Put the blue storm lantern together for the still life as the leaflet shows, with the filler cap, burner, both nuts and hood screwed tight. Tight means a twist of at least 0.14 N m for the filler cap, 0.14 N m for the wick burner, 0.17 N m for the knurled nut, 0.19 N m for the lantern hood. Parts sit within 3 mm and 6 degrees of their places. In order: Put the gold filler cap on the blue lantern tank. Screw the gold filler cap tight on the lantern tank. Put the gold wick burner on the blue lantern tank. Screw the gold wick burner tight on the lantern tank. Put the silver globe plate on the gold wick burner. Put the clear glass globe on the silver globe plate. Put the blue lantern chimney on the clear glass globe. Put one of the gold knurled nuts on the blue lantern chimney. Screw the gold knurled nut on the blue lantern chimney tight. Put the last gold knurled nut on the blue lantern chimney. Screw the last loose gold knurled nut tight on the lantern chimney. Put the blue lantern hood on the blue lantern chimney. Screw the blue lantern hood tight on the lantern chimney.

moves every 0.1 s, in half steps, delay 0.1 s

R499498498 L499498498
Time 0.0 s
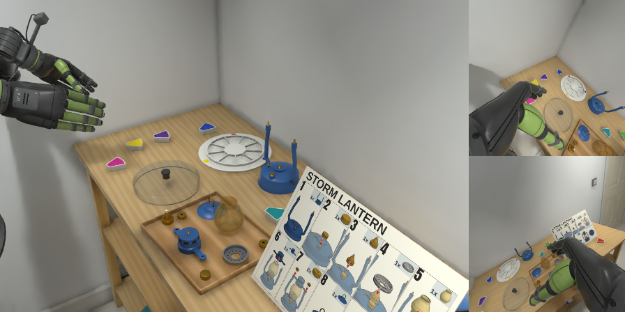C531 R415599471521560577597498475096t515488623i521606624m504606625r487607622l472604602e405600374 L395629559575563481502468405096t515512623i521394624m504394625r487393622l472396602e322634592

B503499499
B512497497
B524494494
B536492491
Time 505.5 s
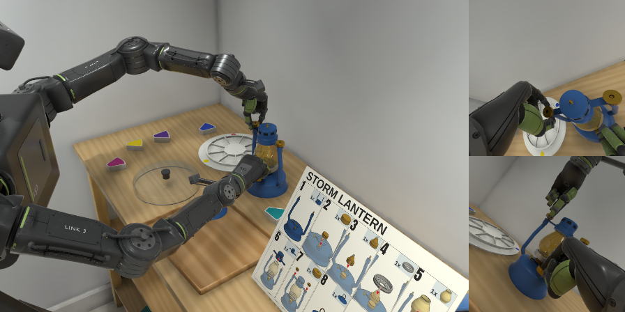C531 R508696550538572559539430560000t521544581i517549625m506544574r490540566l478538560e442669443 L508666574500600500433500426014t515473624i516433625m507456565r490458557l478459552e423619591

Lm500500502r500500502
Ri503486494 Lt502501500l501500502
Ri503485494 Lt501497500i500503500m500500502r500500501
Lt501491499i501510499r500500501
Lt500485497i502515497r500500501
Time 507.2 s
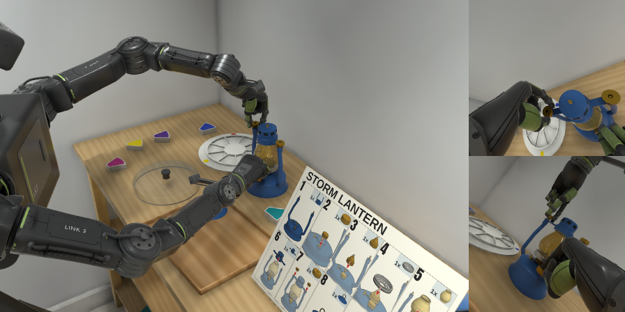C531 R508695550538572559539430560000t521544581i517549625m506544574r490540566l478538560e442669444 L508666574500600500433500426001t503465624i527443625m507456569r490458561l478459555e423619591

Ri504483493 Lt498502500i503495500m500500501
Ri504484493 Lt504506500i496493500
Ri503485494 Lt512508500i489492500
Ri503486494 Lt515507500i485494500
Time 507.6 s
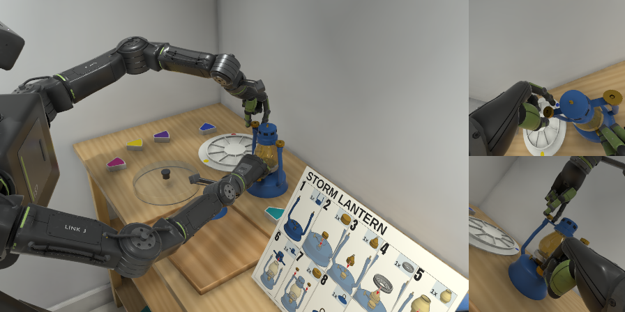C531 R508695550538572559539430560000t521544581i517547624m506544574r490540566l478538560e442668444 L508666574500600500433500426009t502469624i528436625m507456570r490458561l478459555e423619591

Lt512502499i489498500
Lt506495498i495506499
Ri503487494 Lt502488498i500513498
Lt501485497i502516497
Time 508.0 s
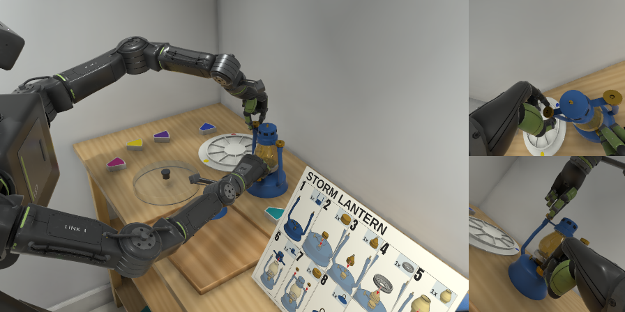C531 R508695550537572559539430560000t521544581i517547624m506544574r490540566l478538560e442668444 L508666574500600500433500426013t516472623i515433625m507456570r490458561l478459555e423619591

Lt498487497
Li503514496
Lt497487496i504514495
Lt497487496i504515495
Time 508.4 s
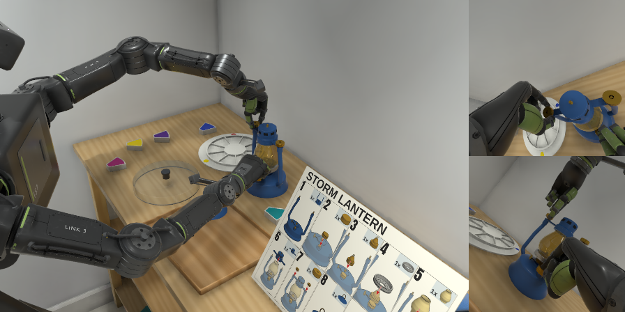C531 R508695550537572559539430560000t521544581i517548625m506544574r490540566l478538560e442669443 L508666574500600500433500426009t515469624i516436626m507456570r490458561l478459555e423619591

Lt497485496i504515495
Lt497484497i503515496
Ri503485494 Li502515496
Lt499484497i500514496
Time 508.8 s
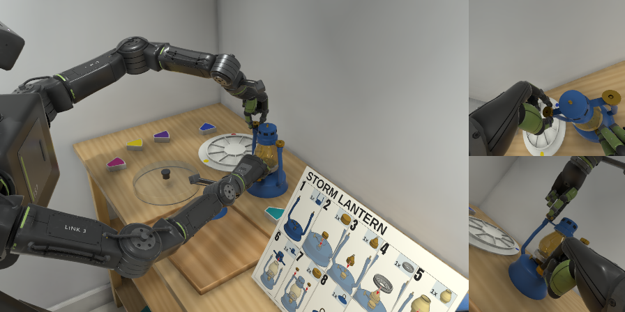C531 R508695550537572559539430560000t521544581i517549625m506544574r490540566l478538560e442669443 L508666574500600500433500426006t509468624i523439625m507456570r490458561l478459555e423619591

Ri504484493 Lt502484497i499514495
L500500503t495498500i503500500
Lt494501500i505497500
Li504495501
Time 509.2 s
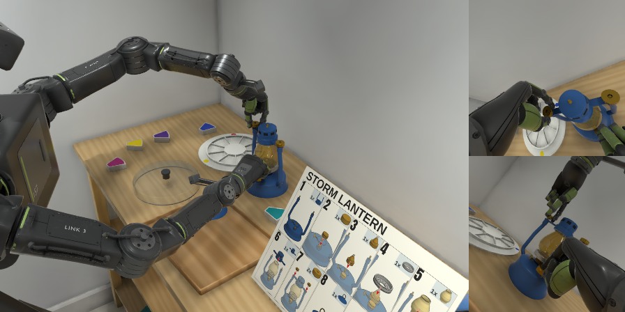C531 R508695550537572559539430560000t521544581i517548625m506544574r490540566l478538560e442669444 L508666574500600500433500426000t503465624i527444625m507456570r490458561l478459555e423619591

Lt501504499i500493500
Lt509507500i492492500
Lt514508500i486493500
Lt514506500i487495500
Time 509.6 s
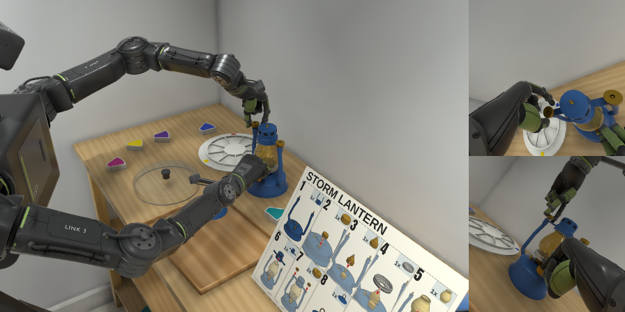C531 R508695550538572559539430560000t521544581i517548625m506544574r490540566l478538560e442669443 L508666574500600500433500426008t503469624i528436625m507456570r490458561l478459555e423619592

Ri504484493 Lt509499499i493502499
Lt504490498i498510498
Lt501485497i501515497
Lt498487497i502515497
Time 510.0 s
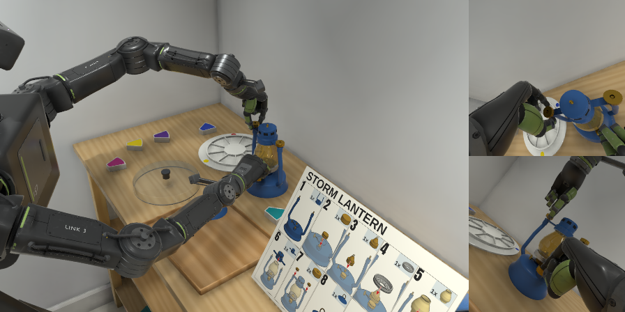C531 R508695550538572559539430560000t521544581i517548625m506544574r490540566l478538560e442669443 L508666574500600500433500426011t516471623i515434625m507456570r490458561l478459555e423619592

Lt497488497
Lt497487497i503514496
Lt497487497i504514496
Lt497486497i505515496
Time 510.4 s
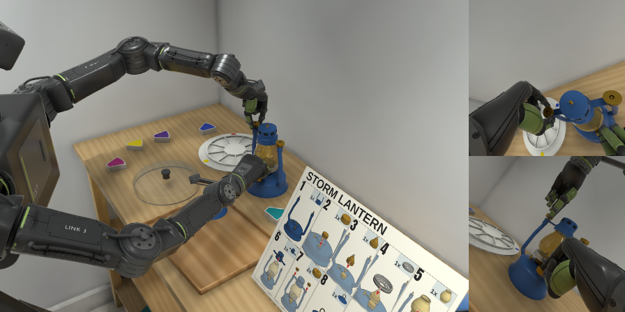C531 R508695550537572559539430560000t521544581i517548624m506544574r490540566l478538560e442668443 L508666574500600500433500426009t514469624i516436625m507456570r490458561l478459555e423619591

Lt497485496
Lt498484497i502516496
Lt500483497i501515495
Li500515495
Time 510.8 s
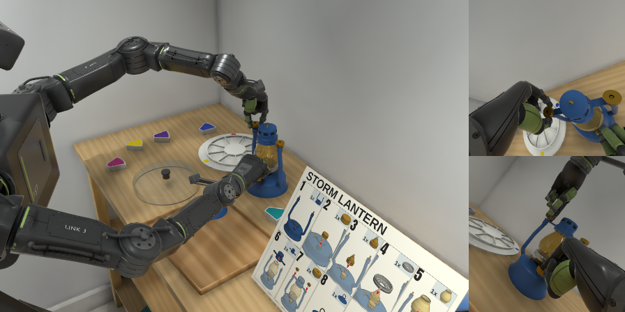C531 R508695550537572559539430560000t521544581i517548624m506544574r490540566l478538560e442668443 L508666574500600500433500426006t507468624i523439626m507456570r490458561l478459555e423619591

Ri504485493 Lt497497500i504502500
Lt496500500i504499500
Lt496501500i505497500
Lt499503500i501495500
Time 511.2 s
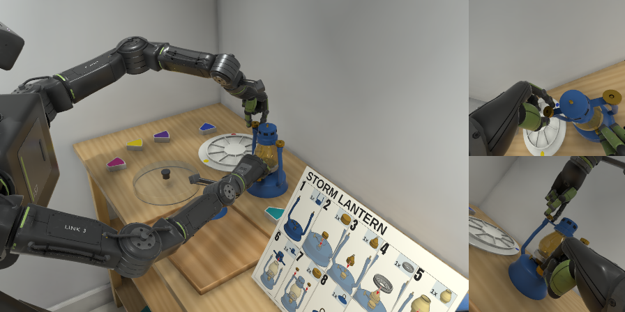C531 R508695550538572559539430560000t521544581i517548625m506544574r490540566l478538560e442668444 L508666574500600500433500426002t501466624i529442625m507456570r490458561l478459555e423619592

Ri504484493 Lt506507500i495493500
Lt513508500i488492500
Lt515507500i485494500
Lt511501500i490499500
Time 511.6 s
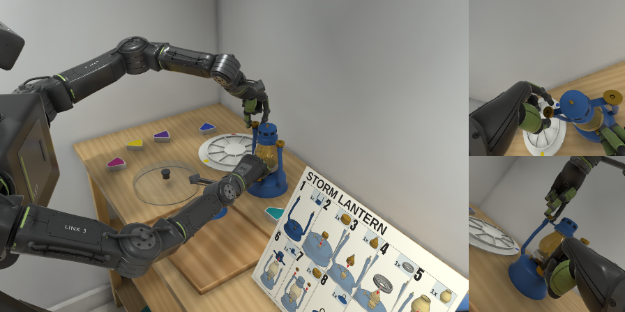C531 R508695550538572559539430560000t521544581i517548625m506544574r490540566l478538560e442669443 L508666574500600500433500426011t506471624i525434625m507456570r490458561l478459555e423619592

Lt505493499i496507499
Lt502486497i501514497
Lt501485496i502515496
Lt498488497
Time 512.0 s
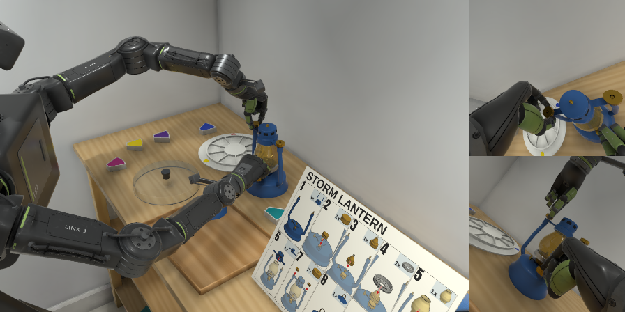C531 R508695550537572559539430560000t521544581i517548624m506544574r490540566l478538560e442668443 L508666574500600500433500426009t516470624i515436625m507456570r490458561l478459555e423619592

Ri503485493 Lt497488496i503514496
Lt497487496i504514496
Lt497486496i504514496
Lt497485497i504514496
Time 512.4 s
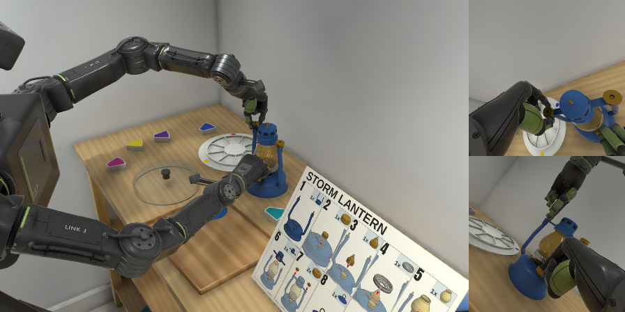C531 R508695550537572559539430560000t521544581i517548625m506544574r490540566l478538560e442668443 L508666574500600500433500426008t512470624i518437625m507456570r490458561l478459555e423619592

Lt498484497i503515496
Lt499483497i502515496
Ri504484493 Lt501483497i500515496
Lt503483497
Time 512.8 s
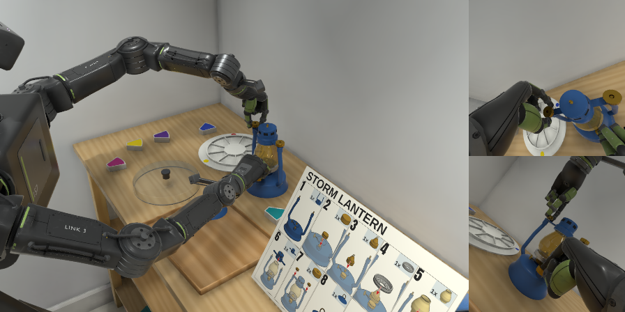C531 R508695550538572559539430560000t521544581i517548625m506544574r490540566l478538560e442669443 L508666574500600500433500426003t504467624i526442625m507456570r490458561l478459555e423619591

Lt497498500i504500500
Lt495501500i505497500
Lt497502500i504495500
Lt503505500i498493500
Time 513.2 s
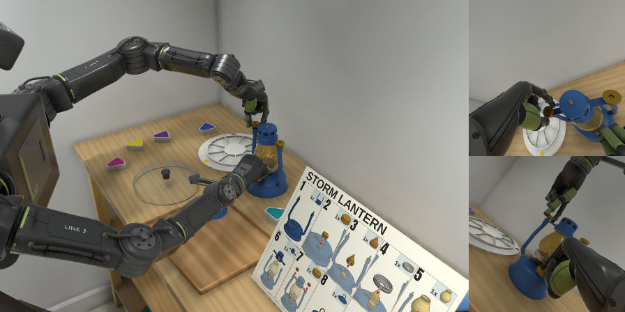C531 R508695550537572559539430560000t521544581i517548625m506544574r490540566l478538560e442669443 L508666574500600500433500426003t499466624i530441625m507456570r490458561l478459555e423619591

Lt511508500i491492500
Lt515507500i486493500
Lt513503499i488497500
Lt508497499i494504499
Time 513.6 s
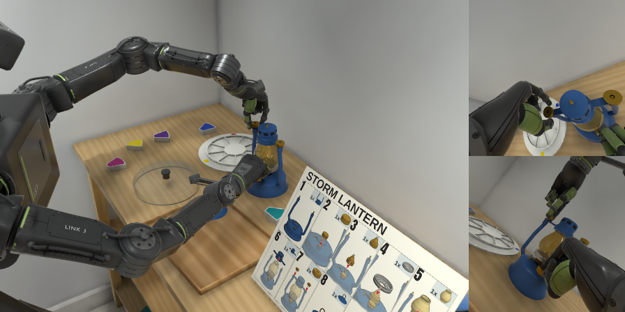C531 R508695550537572559539430560000t521544581i517548624m506544574r490540566l478538560e442668443 L508666574500600500433500426015t512473624i519432625m507456570r490458561l478459555e423619592

Lt503489498i499511498
Lt501485497i502515497
Lt498487497i502514497
Lt497488496i502514496
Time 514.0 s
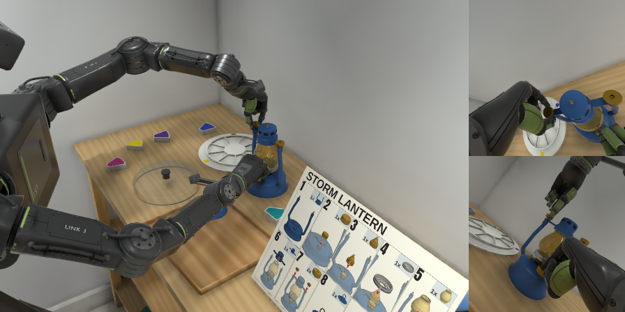C531 R508695550537572559539430560000t521544581i517548624m506544574r490540566l478538560e442668443 L508666574500600500433500426009t516469624i516436625m507456570r490458561l478459555e423619592

Lt497487497i503514496
Lt496486497
Ri503485493 Lt496485497i504515496
Lt497484496i504515495
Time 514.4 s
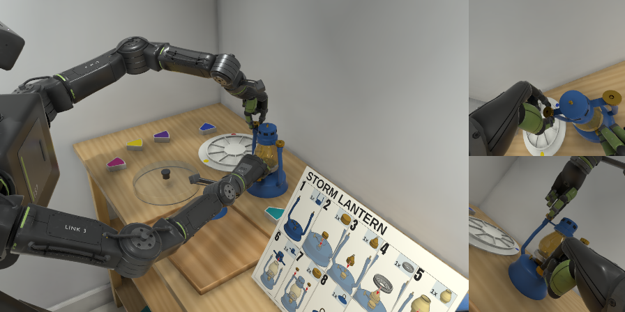C531 R508695550537572559539430560000t521544581i517548624m506544574r490540566l478538560e442668443 L508666574500600500433500426008t512469624i518437625m507456570r490458561l478459555e423619591

Lt498484496
Lt500483497i501515496
Li499514496
Ri504484492 Lt496497500i504501500
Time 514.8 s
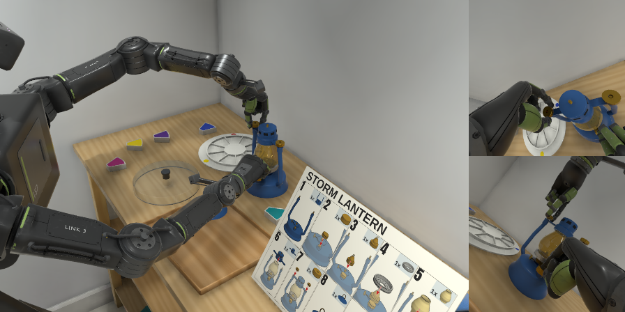C531 R508695550537572559539430560000t521544581i517548625m506544574r490540566l478538560e442669443 L508666574500600500433500426003t505466624i526442625m507456570r490458561l478459555e423619591

Lt495500500i505498500
Ri504483492 Lt495501499i505496500
Ri504484492 Lt499504499i500494500
Lt507507500i493492500
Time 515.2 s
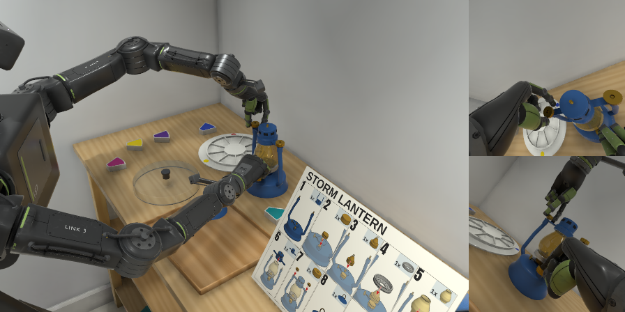C531 R508695550538572559539430560000t521544581i517548624m506544574r490540566l478538560e442669443 L508666574500600500433500426005t499467624i531439625m507456570r490458561l478459555e423619592

Lt514508500i487493500
Ri504483492 Lt515506500i486495500
Lt510500499i491501499
Lt504492499i497508499
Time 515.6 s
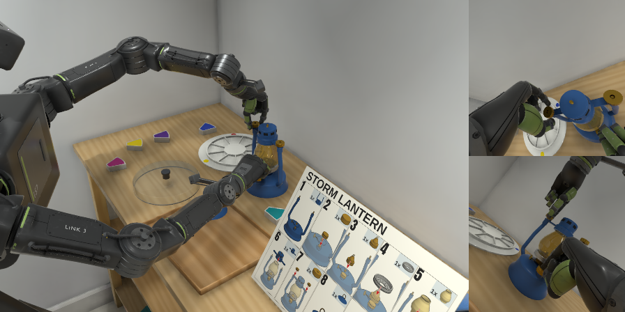C531 R508695550538572559539430560000t521544581i517548624m506544574r490540566l478538560e442669444 L508666574500600500433500426015t515474624i516432625m507456570r490458561l478459555e423619592

Ri504482492 Lt501485497i501515497
Lt497486497i502515497
Ri504482492
Ri504483492 Lt497488497i503514496
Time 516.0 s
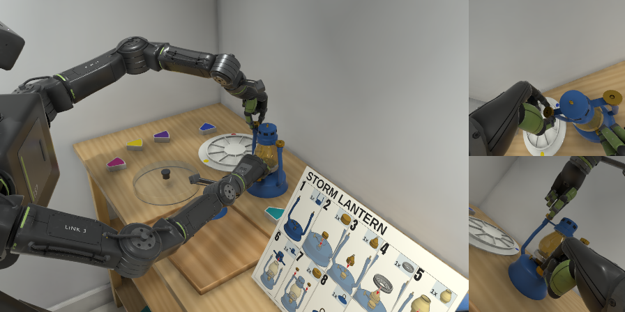C531 R508695550538572559539430560000t521544581i517547624m506544574r490540566l478538560e442669443 L508666574500600500433500426009t515469624i515436625m507456570r490458561l478459555e423619591

Lt497487497i504515496
Ri504484493 L498500499t497486496i505515495
Lt497485496i504515495
Lt498484497i503515496
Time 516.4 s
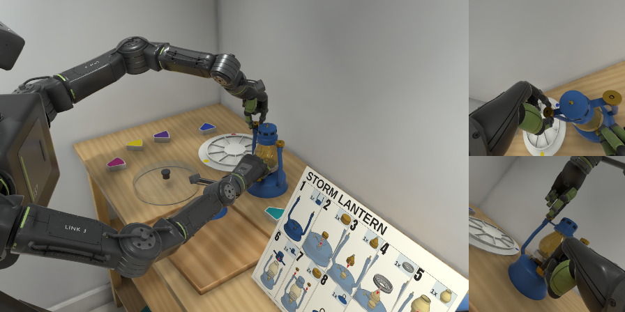C531 R508695550537572559539430560000t521544581i517547624m506544574r490540566l478538560e442668444 L508666574500600500433500426008t510469624i520437625m507456570r490458561l478459555e423619591

Ri503485493 Lt500483498i502515496
Li500515496
Lt497497500i503502500
Lt497500500i504499500
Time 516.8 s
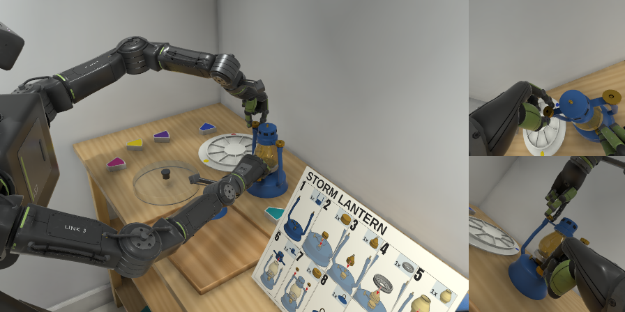C531 R508695550538572559539430560000t521544581i517548625m506544574r490540566l478538560e442668444 L508666574500600500433500426001t503465624i527442625m507456570r490458561l478459555e423619591

Lt496502500i505498500
Lt498503500i502496500
Lt504506500i496493500
Lt512508500i489492500
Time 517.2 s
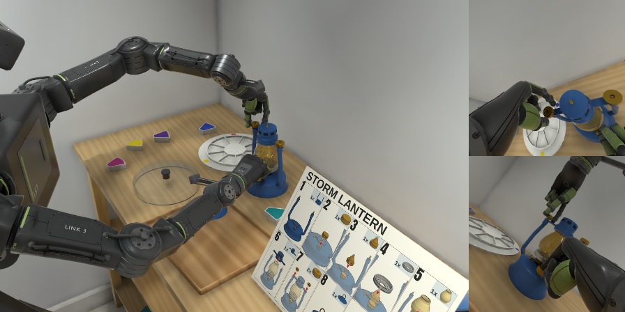C531 R508695550538572559539430560000t521544581i517548625m506544574r490540566l478538560e442669443 L508666574500600500433500426007t500468624i530438625m507456570r490458561l478459555e423619592

Lt515507500i485494500
Lt512502499i489499499
Lt506495499i495506499
Lt502487498i500512498
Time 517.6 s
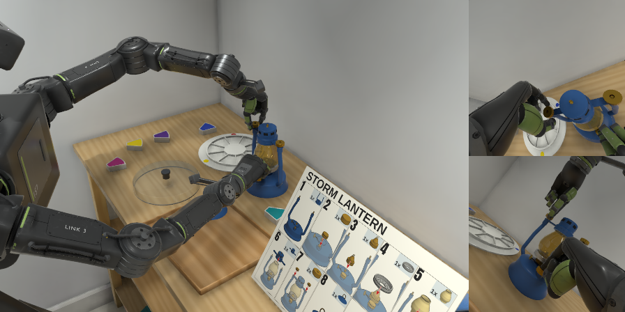C531 R508695550538572559539430560000t521544581i517548625m506544574r490540566l478538560e442669443 L508666574500600500433500426014t515474624i515433625m507456570r490458561l478459555e423619592

Lt501485497i502515497
Lt498488497
Lt498488496i503514496
Lt497487496i504514496
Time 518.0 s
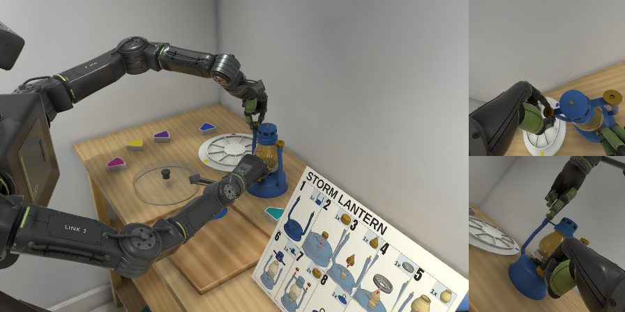C531 R508695550538572559539430560000t521544581i517548625m506544574r490540566l478538560e442669443 L508666574500600500433500426009t515469624i515436625m507456570r490458561l478459555e423619592

Lt497486496
Lt497485496i504515495
Lt498484497i504515495
Lt499483497i503515495
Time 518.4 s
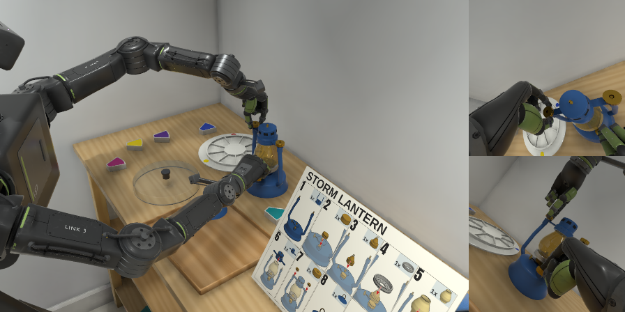C531 R508695550538572559539430560000t521544581i517548625m506544574r490540566l478538560e442669443 L508666574500600500433500426006t508468624i522439625m507456570r490458561l478459555e423619592

Li501515496
Lt503484497
Lt497498500i503501500
Lt495501500i504497500
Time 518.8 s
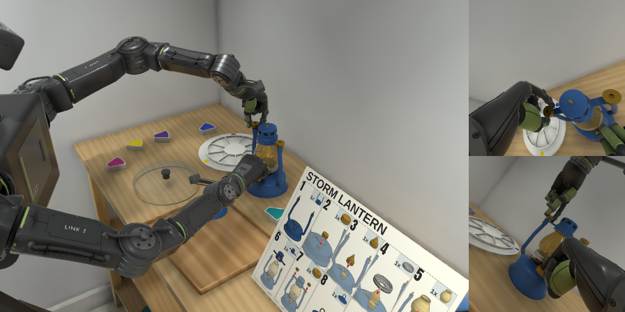C531 R508695550538572559539430560000t521544581i517548625m506544574r490540566l478538560e442669443 L508666574500600500433500426000t502465624i527443625m507456570r490458561l478459555e423619591

Lt497502500i504496500
Lt501504500i499493500
Lt509507500i492492500
Lt514508500i486493500
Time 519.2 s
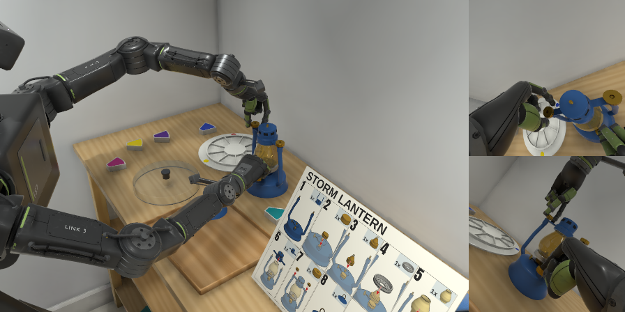C531 R508695550538572559539430560000t521544581i517548625m506544574r490540566l478538560e442669443 L508666574500600500433500426007t500468624i529437625m507456570r490458561l478459555e423619591

Lt514505500i487496500
Lt509498499i493502500
Lt504490498i498510499
Lt501485497i501515497
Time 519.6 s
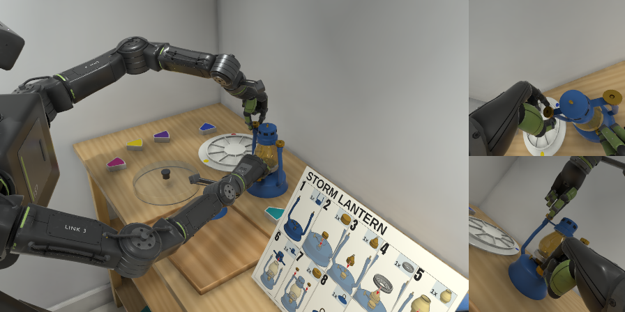C531 R508695550538572559539430560000t521544581i517548625m506544574r490540566l478538560e442669443 L508666574500600500433500426011t516471623i515435625m507456570r490458561l478459555e423619592

Lt498487497i502515496
hold
Lt497487497i503514496
Lt497487497i504514496
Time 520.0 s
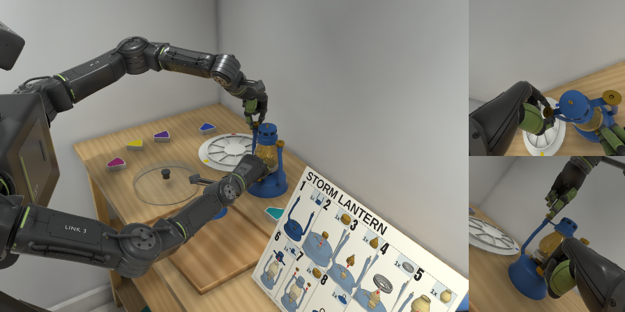C531 R508695550537572559539430560000t521544581i517548625m506544574r490540566l478538560e442669443 L508666574500600500433500426009t515469624i516436625m507456570r490458561l478459555e423619591

Lt496486497i504515496
Lt496485496i504515495
Lt497484497i503515496
Lt499483497i502515496
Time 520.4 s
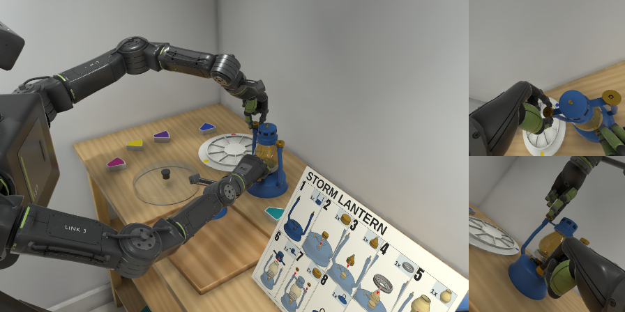C531 R508695550537572559539430560000t521544581i517548625m506544574r490540566l478538560e442669443 L508666574500600500433500426006t508468624i522439625m507456570r490458561l478459555e423619591

Li500515496
Lt496497500i503502500
Lt495500500i504498500
Ri503485493 Lt495501500i505497500
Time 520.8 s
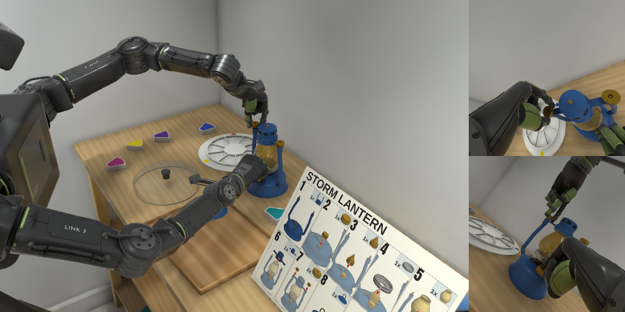C531 R508695550538572559539430560000t521544581i517548625m506544574r490540566l478538560e442669444 L508666574500600500433500426002t502466624i528443625m507456570r490458561l478459555e423619591

Lt499503500i502495500
Lt506506500i495493500
Lt513508500i488492500
Lt515506499i485494499
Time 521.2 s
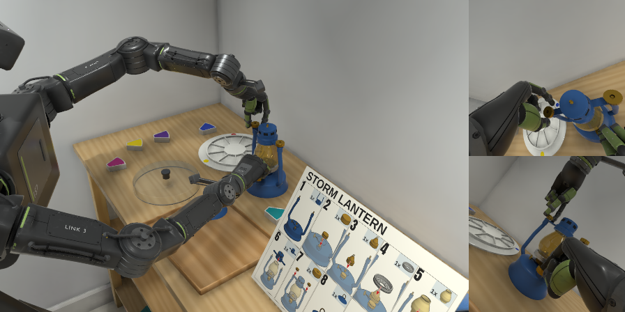C531 R508695550538572559539430560000t521544581i517548625m506544574r490540566l478538560e442669443 L508666574500600500433500426009t503470625i527436625m507456570r490458561l478459555e423619592

Lt511501499i490499500
Lt505494498i496507499
Lt502487498i501514498
Lt501485497i502516497
